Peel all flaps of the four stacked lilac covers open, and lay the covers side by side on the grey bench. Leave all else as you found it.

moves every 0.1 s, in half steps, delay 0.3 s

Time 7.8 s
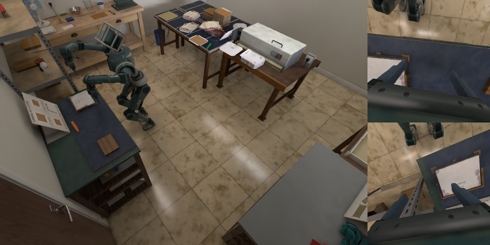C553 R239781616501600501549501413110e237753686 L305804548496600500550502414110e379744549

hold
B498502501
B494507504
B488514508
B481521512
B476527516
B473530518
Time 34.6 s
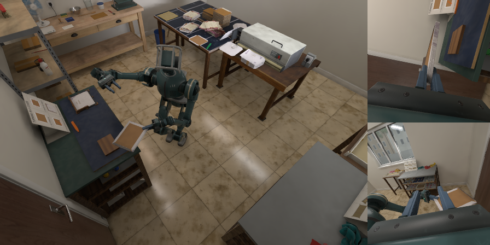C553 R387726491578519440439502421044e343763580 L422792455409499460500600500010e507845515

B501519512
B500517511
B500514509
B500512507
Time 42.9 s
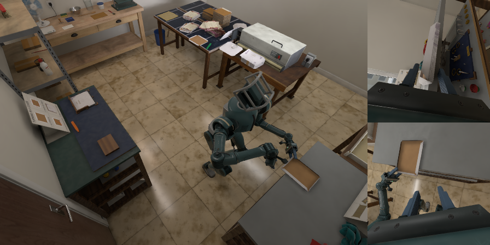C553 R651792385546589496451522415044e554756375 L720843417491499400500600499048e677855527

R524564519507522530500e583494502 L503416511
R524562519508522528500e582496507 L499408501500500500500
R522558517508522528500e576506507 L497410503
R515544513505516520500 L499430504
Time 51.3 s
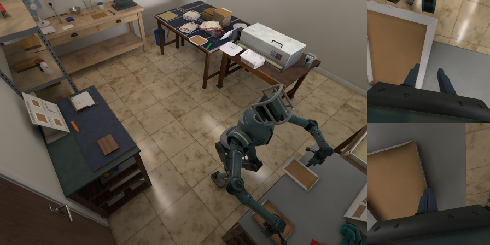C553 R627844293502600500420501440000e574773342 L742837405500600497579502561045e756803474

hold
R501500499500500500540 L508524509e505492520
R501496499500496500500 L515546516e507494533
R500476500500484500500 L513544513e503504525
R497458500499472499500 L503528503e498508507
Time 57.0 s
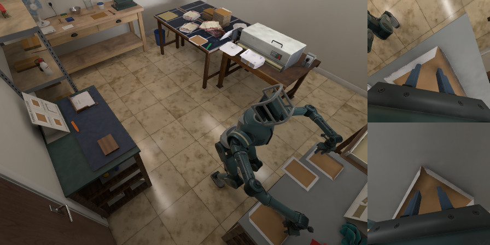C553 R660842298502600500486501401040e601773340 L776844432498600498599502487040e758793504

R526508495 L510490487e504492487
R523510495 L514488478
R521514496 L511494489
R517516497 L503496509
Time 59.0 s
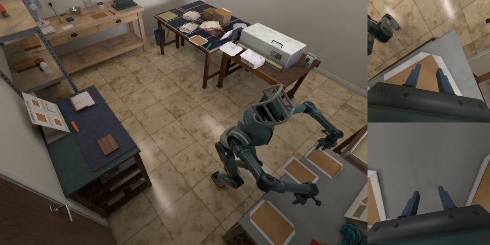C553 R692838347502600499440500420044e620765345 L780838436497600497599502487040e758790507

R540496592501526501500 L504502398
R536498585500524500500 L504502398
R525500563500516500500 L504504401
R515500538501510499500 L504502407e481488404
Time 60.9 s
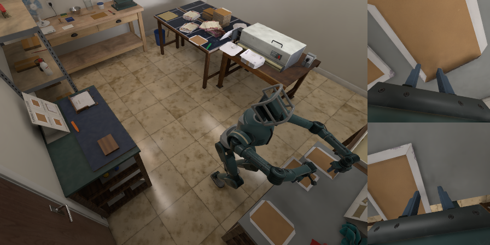C553 R703841377501600499420501440044e635763353 L781842392497600497599502487040e756793461

R501488501 L501494501
R517484512 L511490511
R531486520 L521490519
R522496514 L514494509
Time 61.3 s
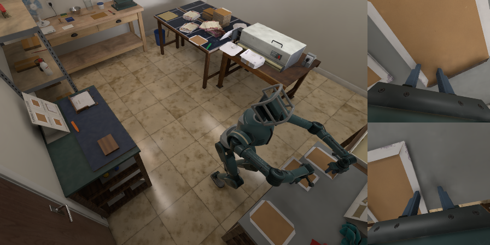C553 R702844376502600499420501440044e634765352 L781845392498600497599502487040e755795462

R506500503500500500460 L500496492
R496500496500500500460 L493494470
R494500497500500500461 L495492460
L493496462
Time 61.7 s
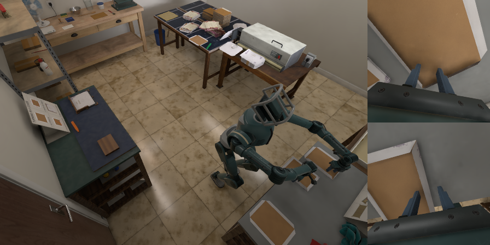C553 R706842379501600499420501440039e638765355 L783843393498600497599502487040e756794463

L495500469
L496504473
L496508476
L496514479
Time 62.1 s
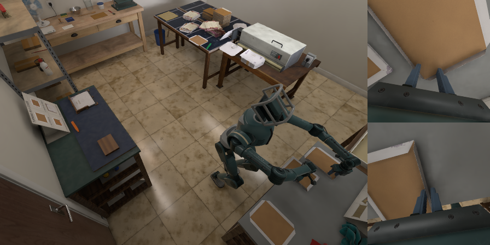C553 R705842379501600499420501440007e637765355 L782842386498600498599502487040e753793456

R497500494 L499516484
R483500474 L499516490
R465500450 L496510496
R453502429e447492471 L479480501
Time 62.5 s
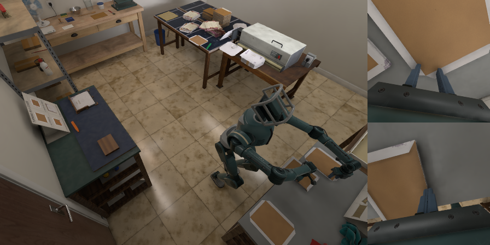C553 R705842379501600499420501440000e637765355 L781844381498600498599502487040e750793450

R447502417 L465452504500508500500
R443500416 L475454503500546500500
R439498414 L490482501500586500500e507482504
R439502414 L499500499500604500500
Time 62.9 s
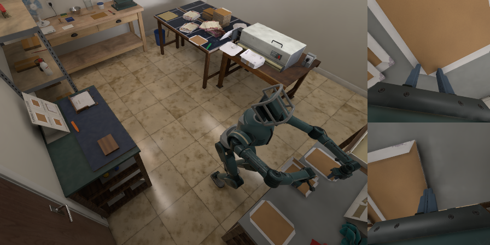C553 R696843364501600499420501440000e626764348 L777840381498600498599502485040e751792450

R439504414 L500500500500608500500
R440502416 L500500500500608500500
R443502416 L494500500500604500500
R450502426 L463498502500574500500
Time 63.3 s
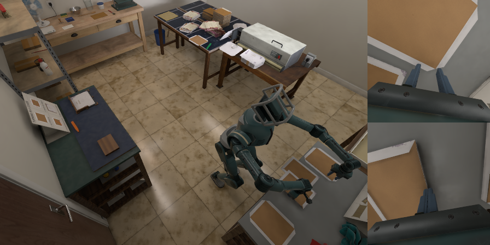C553 R683843345502600499420501440000e612765343 L776838380497600499565502424040e752790451

R460504439499498501540 L429498508500544500500
R478502466 L415500510500530500500
R492498489500502500500 L415502510501526501500
R499478499500516500500 L414502512501526501500e504504510
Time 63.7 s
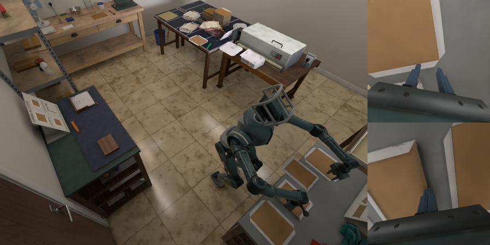C553 R673843330502600499420501440000e603767341 L771838380497600501516502401040e752790453

R500460503500530500500 L415504510501526501500
R510468527500534500500 L438504508500518500500
R519490548500534500500e514478506 L463504502500510500500
R528502557500532500500 L483502500500506503500
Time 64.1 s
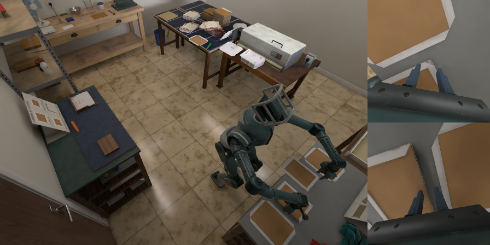C553 R672839328501600499414501449036e601765341 L750838382498600502493502400040e754793457

R529504558500532500500 L492502500
R530504560500532500500 L497502500500500500500
R530502560500532500500 L499500499
R529500561500532500500
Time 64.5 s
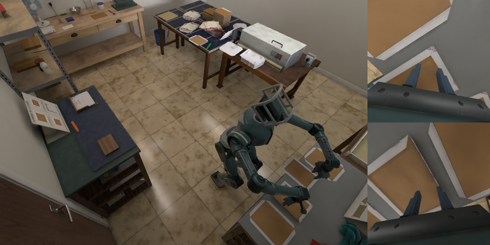C553 R677838339501600499404501472040e605762342 L744839382497600502487502401040e754794457

R529500561500532500500
R527502563500530500500
R525504560500530500500
R518504544500522500500
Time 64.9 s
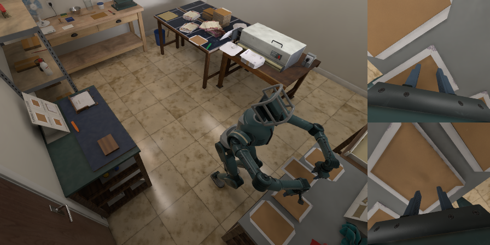C553 R683838351501600498400501493040e610760343 L744839382498600502487502401040e754794456

R510502527501514499500
R504502513
R503500506501502501500
hold
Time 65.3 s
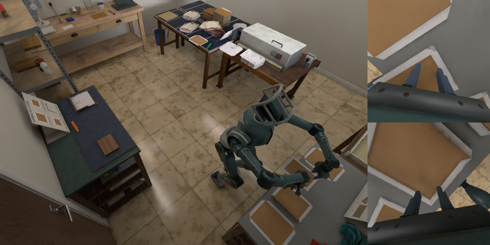C553 R688839362500600498401501512040e617758346 L744839382498600502487502401040e754794456

R500500500500500500500
hold
hold
R501524504 L507524502
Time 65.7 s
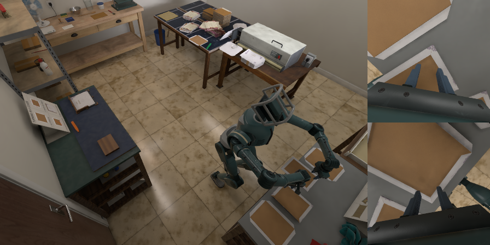C553 R688839363500600499401500514040e618758346 L744839382498600502487502401040e754794456

R506544509 L511544503
R504542507 L508542503501500501500
R500524503 L506526497
R499502501 L514516483
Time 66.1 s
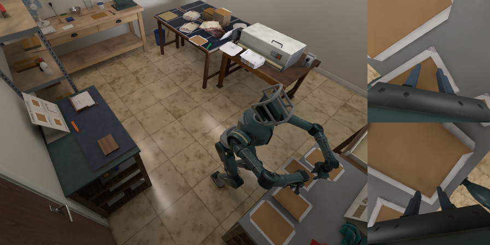C553 R688842364500600499401500514040e618759346 L745842382498600502487502401040e754794457

R497492497 L529516464
R497488475 L539514451
R495490460 L543514444
R499496479 L539514445
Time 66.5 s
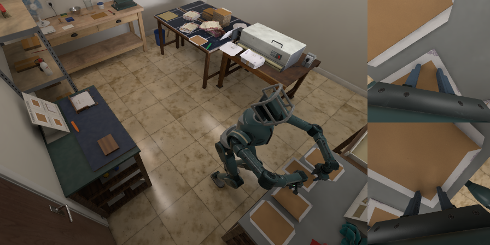C553 R688845364500600498401501514040e620762346 L747845380497600502487502401040e753796456

R504496507 L533510454
R507494530e511484509 L519502473
R507490538 L503494492
R505492537 L479492501
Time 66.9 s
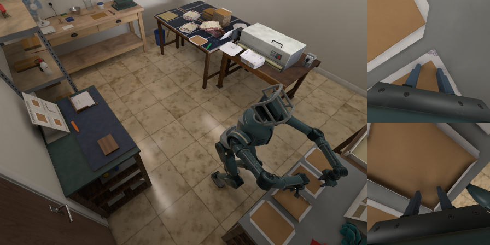C553 R688843360500600499401501514040e617761345 L755845369497600503487502401040e748794445

R504496533 L463490502
R504504527 L479494501
R505510523 L507496499
R505516520 L530494496
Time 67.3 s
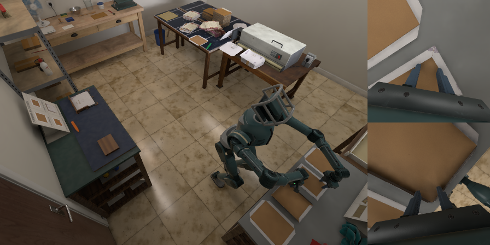C553 R689842367500600498401501514040e620759347 L754844367497600503487502401040e746793442

R503518517 L538492493
R501518510 L535494493
R500510500 L530498496
R502476484 L525504497
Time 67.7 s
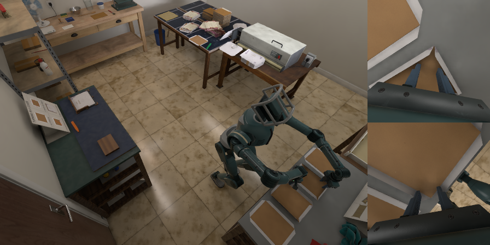C553 R690844373500600498401501514040e623759348 L758842367497600503487502401040e745792441

R503448466 L523508497
R504454435 L520512497
R503482408 L520516497
R506502397 L513520499
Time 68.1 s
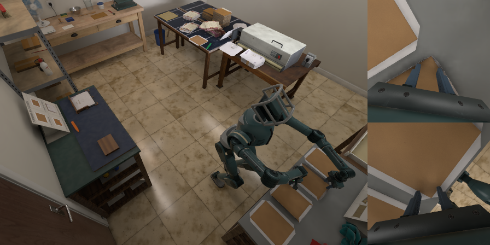C553 R690842371500600498401500514040e623759348 L763843366497600503487502401040e744791440

R507506398 L503510500
R506504400 L489478506
R504504398 L470448512e522478526
R504502398 L443454522
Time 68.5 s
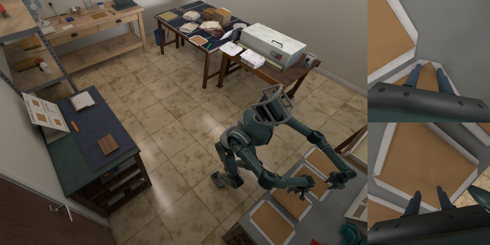C553 R691838351500600499401500514040e619760346 L766845366497600502487502401040e743791438

R504500407 L418486530
R504502432 L403504536
R502502459 L401504538
R502502479 L399502537
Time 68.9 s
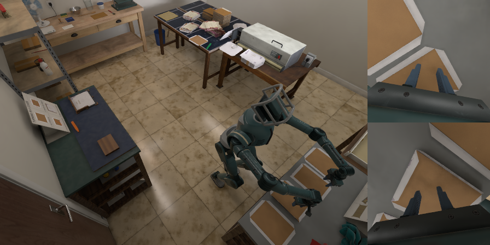C553 R693839327500600499401500514040e622767346 L754838370498600502487502401040e748790445

L402502534
R501500499 L405502534
L409504533
L430504523
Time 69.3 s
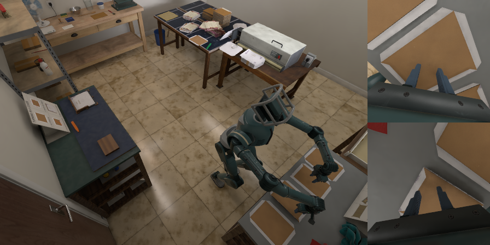C553 R693839321500600499401500514040e624769346 L735838376498600502487502401040e750794449

L456502512
L479502504
L491502503
hold
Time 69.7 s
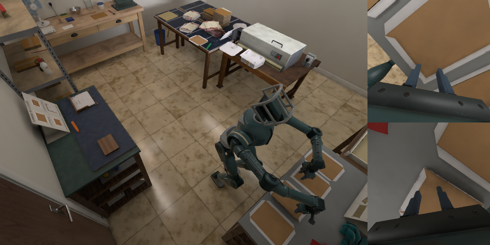C553 R693839321500600498401500514040e624769346 L718839382498600502488502401040e749797449

hold
hold
R504522499 L492522497e497504497
R507542499 L483540497500498500500
R504544499 L489540497
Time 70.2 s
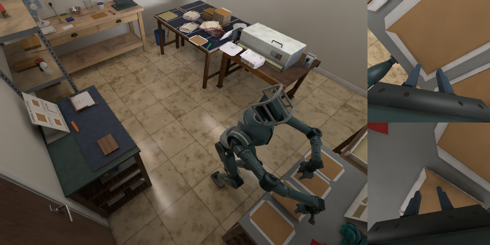C553 R693839321500600498401500514040e624769346 L717839382497600502487502401040e749797449

R501526499 L497526500
R500504500 L500506500
R500494503 L503496500
R493490515 L521492496
